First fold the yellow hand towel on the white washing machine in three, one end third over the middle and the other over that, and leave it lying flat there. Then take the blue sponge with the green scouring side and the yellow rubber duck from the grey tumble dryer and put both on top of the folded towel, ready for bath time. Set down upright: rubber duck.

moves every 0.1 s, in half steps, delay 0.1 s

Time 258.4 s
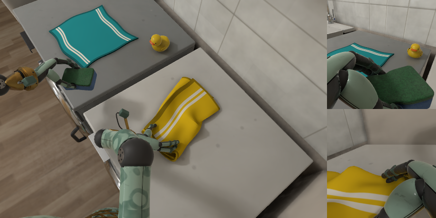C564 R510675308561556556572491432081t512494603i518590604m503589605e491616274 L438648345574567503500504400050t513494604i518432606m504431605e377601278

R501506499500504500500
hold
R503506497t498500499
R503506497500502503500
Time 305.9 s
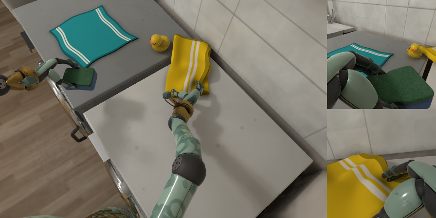C564 R528675354474557578593491537081t513495603i518590604m503593605e519620267 L439648345574567503500504400050t513494604i518432606m504431605e376601278

R481506491497494503500
R481506491499492501500m497491502
R484506491m497490502
hold
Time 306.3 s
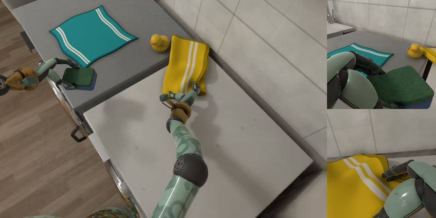C564 R525675353472557577591491540081t513495603i518590604m503592605e520620267 L439648345574567503500504400050t513494604i518432606m504431605e376601278

R496506496499498504500m497490501
hold
hold
Rm497491501
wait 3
Rm497492501
hold
Rt500501500m497493501
Rt500501500
Rt500501500
Rt499500500
Rt499500500
hold
hold
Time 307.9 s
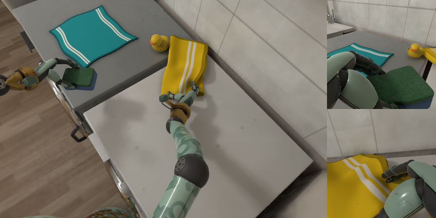C564 R525675353471557577591491541081t513494603i518590604m503589605e520620267 L439648345574567503500504400050t513494604i518432606m504431605e376601278

Rt500501500
Rt500501500
Rt500500501
Rt499500500
Rt499500500m497494501
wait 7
R494506497497498503500
R487506496497494503500
R481506497497492503500m497494501
R479506500497490503500
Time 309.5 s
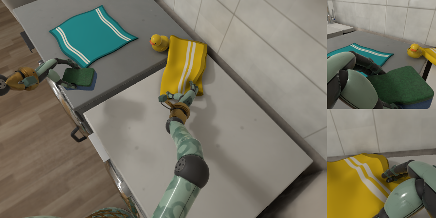C564 R524675353469557576590491543081t513494603i518590604m503590605e520619267 L439648344574567503500504400050t513494604i518432606m504431605e376601278

R477506501497490503500
R479506500497490503500
R482506499497490503500
hold
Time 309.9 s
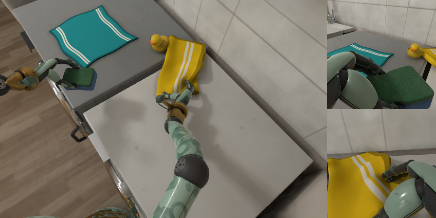C564 R519675353464558573587492549081t513494603i518590604m503590605e520619267 L439648344574567503500504400050t513494604i518432606m504431605e376601278

hold
R494506497
Rm498494501
hold
Rt499500500
Rt499500500
Rt499500500
R499498499500500500500t501500500
R498486496499498501500t501500500
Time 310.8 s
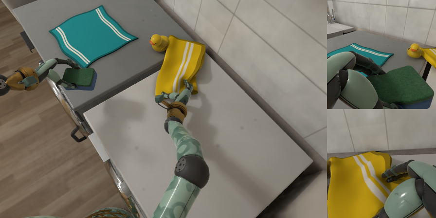C564 R519675353464557573586492550081t513494603i518590604m503589605e520619267 L439648345574567503500504400050t513494604i518432606m504431605e376601278

R495472493t500498500
R501456496499500504500t499496500m499497501
R510444504500504503500t499496500m501502500
R523452516503508500500m502505499 L498498493
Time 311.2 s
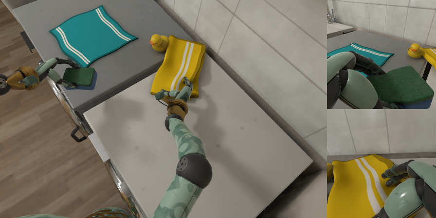C564 R519668354462558573587494550081t513491603i518590604m501584606e520612265 L439648345574567502500504400050t513494604i518432606m504431605e376601277

R534468531504510501500
R527484527504508501500
R510494509
hold
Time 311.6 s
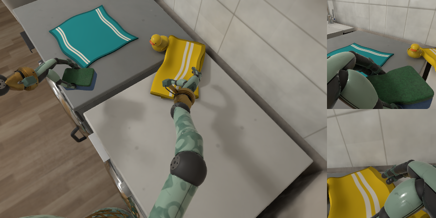C564 R525662359466556576589493545081t513490603i518590604m503589605e517613267 L439648345574567503500504400050t513494604i518432606m504431605e376601277

hold
R501498493500500500500
hold
hold
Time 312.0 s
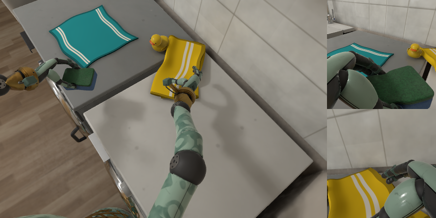C564 R525661359466556576589493545081t513490603i518590604m503589605e517613267 L439648344574567502500504400050t513494604i518432606m504431605e376601277

Rt500499500i500501500m500501500
Rt500493497i500507497m500505498
Rt499487493i500514492m500512494
Rt500483488i499516489m500516489
Rt499486489i500516488m500516488
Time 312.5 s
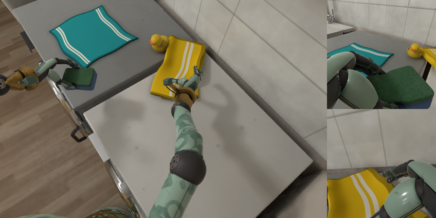C564 R525662359466556576589493545081t513483601i518594602m503594603e517613267 L439648345574567502500504400050t513494604i518432606m504431605e376601277

Rt499491492i500511490m500511491
Rm500507495
Rt501498498
hold
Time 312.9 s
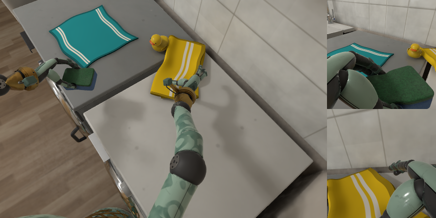C564 R525661359466556576589493544081t512470590i518609591m503610591e517613267 L439648345574567502500504400050t513494604i518432606m504431605e376601277

L500498497
Re493510505 Le507508504
R498498496e489512503 Le508512500
Re487514502 Le508518497
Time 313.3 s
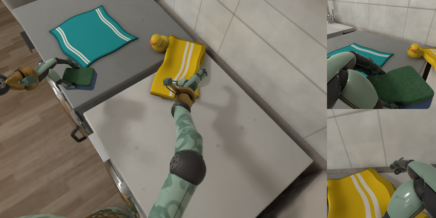C564 R525662359466556576589493545081t513469589i518610590m503611591e517614267 L439648345574567502500504400050t513494604i518432606m504431605e377601277

Re486516501 Le508520497
Re486518501 Le510522495
Re483520501 Le510526495
Re480520501 Le510528495
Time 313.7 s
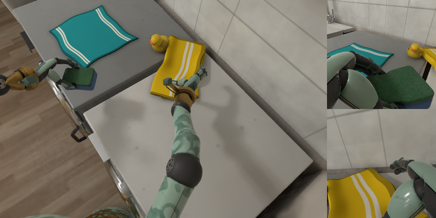C564 R525661359466556576589493545081t513469589i518610590m503611591e515616265 L439648345574567503500504400050t513494604i518432606m504431605e378605274

Re480520501 Le508526497
R500500494e482520502 Le508524500
Re483518504 Le508520500
R500502494
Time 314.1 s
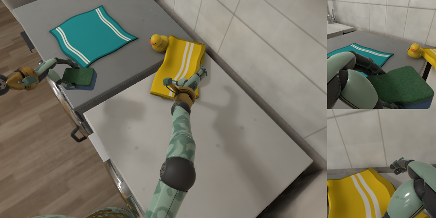C564 R525661359466556576589493545081t513469589i518610590m503611591e512618264 L439648345574567502500504400050t513494604i518432606m504431605e379609272

Re492514506 Le506512505
hold
hold
hold
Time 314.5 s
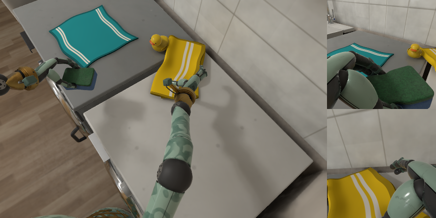C564 R525662359466556576589493545081t513469589i518610590m503611591e511619264 L439648345574567502500504400050t513494604i518432606m504431605e379610272

hold
R499514513501502501500
R500526530503504503500
R500532535 L500502497
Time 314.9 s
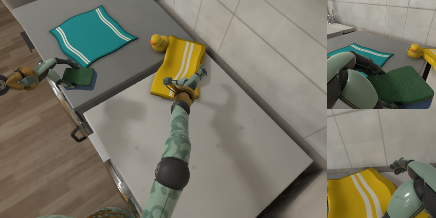C564 R525663362467555577590494544081t513469589i518610590m503611591e510621266 L439647344574567503500504400050t513494604i518432606m504431605e379610272

R499532531504502501500
R494532522504502501500
R496536510
R496536499
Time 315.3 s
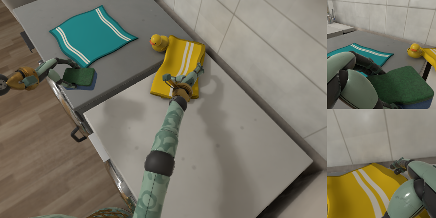C564 R525671370467553578590494542081t513469589i518610590m503611591e504634273 L439648345574567502500504400050t513494604i518432606m504431605e379610272

R497534492
R501520490
R502506489
L500500497
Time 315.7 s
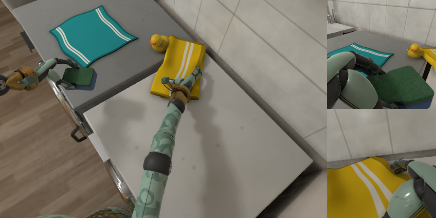C564 R525676370467553578590494542081t513469589i518610590m503611591e503642274 L439648345574567503500504400050t513494604i518432606m504431605e379610272

hold
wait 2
R499502489m500499500
hold
R499502489t499499499
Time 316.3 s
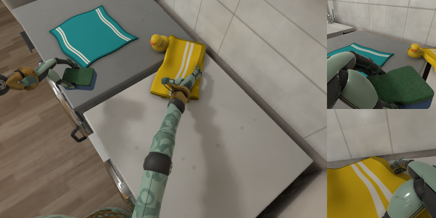C564 R525676370467553578591494542081t513469589i518610590m504611591e503642274 L439648345574567502500504400050t513494604i518432606m504431605e379610272

R499504489
hold
R499502489m499500500
R499502489t498500500
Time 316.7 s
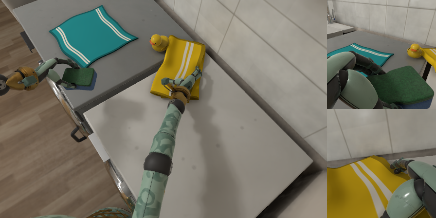C564 R525677370467553578591494542081t514469589i518610590m504610591e504642274 L439648345574567502500504400050t513494604i518432606m504431605e379610272

hold
hold
R499504489501498501500t497500499m498500500
R495504487501494501500
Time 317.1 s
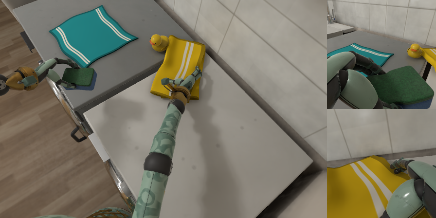C564 R525677370467553578590494542081t514469589i518610590m504611591e504642274 L438648345574567502500504400050t513494604i518432606m504431605e379610272

R494504486500490500500
R492504485500488500500
R491504486500488500500
R491504486499488501500t496499500m498498501
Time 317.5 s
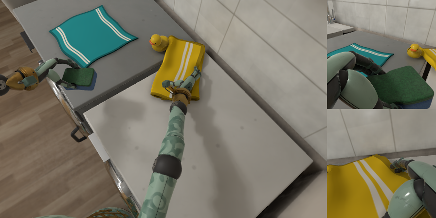C564 R524677369461553576587493549081t514469589i518610590m504612590e510640272 L439648345574567502500504400050t513494604i518432606m504431605e379610272

R490506488499488501500m498498502
R491504489500486500500
R491506489500486500500t495499499m497497502
R491506489501488501500
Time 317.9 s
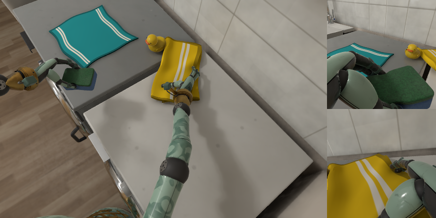C564 R522677368455553572582494556081t514469590i518610590m504612590e515641270 L439648344574567503500504400050t513494604i518432606m504431605e379610272

R490506491501490501500m498496502
Rt495499498
Rm498496502
Rt494499498
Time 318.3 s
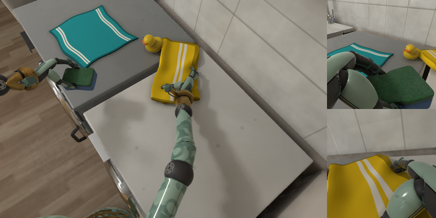C564 R521677367452552571580494559081t514469589i518610590m504612590e516642269 L439648344574567503500504400050t513494604i518432606m504431605e379610272

Rm497496503
Rm497496503
hold
R493506496497494500500t494499498m497495503
R489504498497490500500
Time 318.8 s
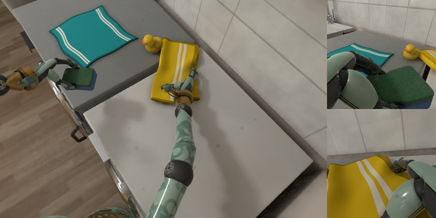C564 R521677367451553570580494560081t513469589i518610590m504611591e516642270 L439648344574567503500504400050t513494604i518432606m504431605e379610272

R486504498500488500500
R484506496500488500500
R484506496499490501500t496498498m498496502
R483506498499488501500
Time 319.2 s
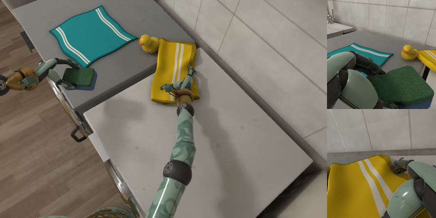C564 R519677367447553566576494565081t512469589i518610590m503610591e516643270 L439648344574567502500504400050t513494604i518432606m504431605e379610272

R482506499500488500500
R483506498500490500500m498497501
R484506496499492501500
Rt496499497m498498501
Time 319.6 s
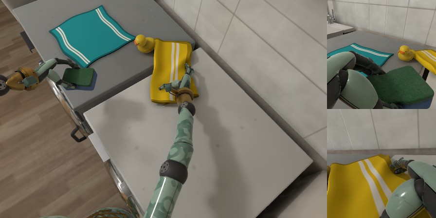C564 R517677368442553562571494571081t511469589i518610590m503610591e513647271 L439648344574567503500504400050t513494604i518432606m504431605e379610272

R493506493500498500500
Rt498499497
Rm498498502
hold
